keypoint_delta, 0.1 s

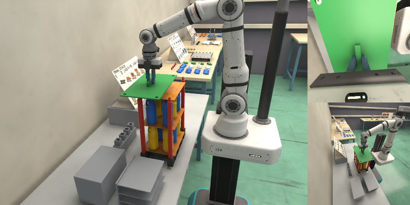R -33 409 1092, 0 100 -1, 95 0 -32, 15. Base. Camera 868, -2 43 90, 100 5 0

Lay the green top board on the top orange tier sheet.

R523500528516500496487500505 B500500500
